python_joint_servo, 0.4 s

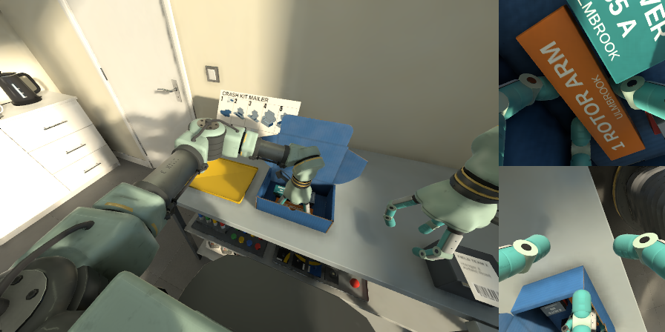R joints 126 49 -119 122 -98 92 91, 403 -235 1049, 0 1 -100, -61 80 0, 59, tips 0 -38 147, 33 19 147, -32 19 147. L joints 87 14 -102 91 -121 93 49, 493 19 868, -1 0 -100, 100 -1 -1, 42, tips 0 34 147, 22 -14 145, -23 -14 145. Torso joints 369. Base. Head 22 42. Camera 104 30 1410, 68 28 -67, 38 -92 0
right.servo_j([2.207, 0.847, -2.080, 2.137, -1.708, 1.612, 1.586])
right.gripper.move(0.059)
right.move_thumb(0.000, -0.038, 0.147)
right.move_index(0.033, 0.019, 0.147)
right.move_middle(-0.032, 0.019, 0.147)
left.servo_j([1.518, 0.247, -1.776, 1.586, -2.109, 1.621, 0.858])
left.gripper.move(0.042)
left.move_thumb(0.000, 0.034, 0.147)
left.move_index(0.022, -0.014, 0.145)
left.move_middle(-0.023, -0.014, 0.145)
torso.move(0.369)
base.move(0.000, 0.000, 0.000)
head.move(0.392, 0.733)

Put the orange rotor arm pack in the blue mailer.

right.servo_j([2.207, 0.846, -2.080, 2.136, -1.707, 1.612, 1.586])
right.move_index(0.032, 0.019, 0.147)
left.servo_j([1.516, 0.248, -1.776, 1.586, -2.110, 1.618, 0.859])
left.gripper.move(0.052)
left.move_thumb(0.000, 0.039, 0.147)
left.move_index(0.028, -0.017, 0.145)
left.move_middle(-0.028, -0.017, 0.145)
